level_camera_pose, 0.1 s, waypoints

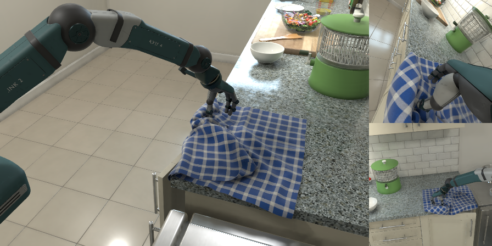R 118 583 952, -4 100 -5, 83 6 56, 58, tips 15 10 124, 21 84 125, 4 84 125. Camera 1523, 0 55 84, 100 -1 0
R530646488496600495583506556058t500500500i500500500m500500500

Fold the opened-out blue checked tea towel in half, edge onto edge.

R530647488496600495583506555057i500499500
